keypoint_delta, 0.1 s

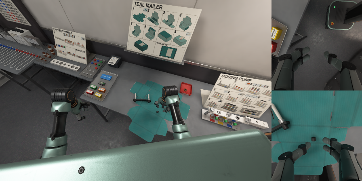R 195 725 307, 0 100 -1, 90 0 -43, 31, tips 0 -25 145, 12 24 147, -12 24 147. L -342 647 239, 0 100 0, 13 0 -99, 37, tips 0 28 146, 12 -26 147, -12 -26 146. Base. Head -7 57. Camera 807, 0 84 54, 100 0 0

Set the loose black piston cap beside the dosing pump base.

R484505500504499498496499502t500500500i500500500m500501500 L499500500499501504500501496t500500500i500500500m500501500
